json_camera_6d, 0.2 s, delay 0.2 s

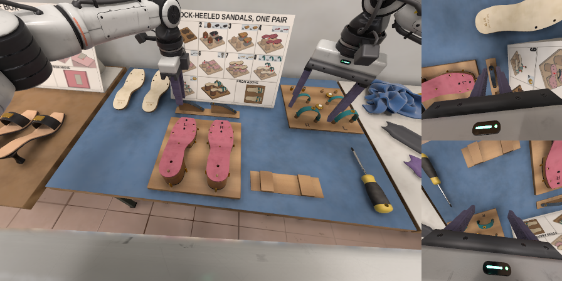R 290 -91 470, 0 58 82, -84 -44 31, 98. L -110 -154 593, 0 57 82, 11 -81 57, 26. Head 3 55. Camera 460, 0 -58 -82
{"right": {"position": [0.290, -0.091, 0.470], "rotation": [-0.537, 0.690, -0.485, -0.843, -0.439, 0.310], "gripper": 0.098}, "left": {"position": [-0.110, -0.154, 0.593], "rotation": [-0.993, -0.096, 0.062, 0.115, -0.813, 0.571], "gripper": 0.026}, "head": [0.048, 0.958]}

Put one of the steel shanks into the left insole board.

{"right": {"position": [0.290, -0.091, 0.470], "rotation": [-0.537, 0.690, -0.485, -0.843, -0.439, 0.310], "gripper": 0.098}, "left": {"position": [-0.109, -0.148, 0.599], "rotation": [-0.993, -0.099, 0.065, 0.118, -0.813, 0.570], "gripper": 0.026}, "head": [0.048, 0.958]}
